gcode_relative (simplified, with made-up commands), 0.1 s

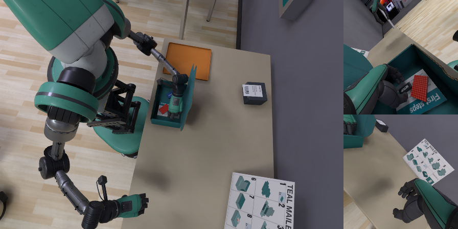R 324 -492 931, 1 0 -100, 96 27 1, 38, tips 15 20 125, 21 73 125, 4 73 125, -12 74 122, -28 76 109. L 411 -36 812, 0 -4 -100, 0 100 -4, 29, tips 15 -24 124, 23 -68 125, 7 -69 125, -10 -41 62, -22 -40 57. Base. Camera 419 -379 1756, -1 33 -94, 98 17 5

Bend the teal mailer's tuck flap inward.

T1 G91 G1 X0.0 Y0.0 Z0.0 A0.0 B0.0 C0.0 S38.2
T2 G91 G1 X-1.1 Y0.3 Z9.6 A0.0 B0.0 C0.0 S28.4
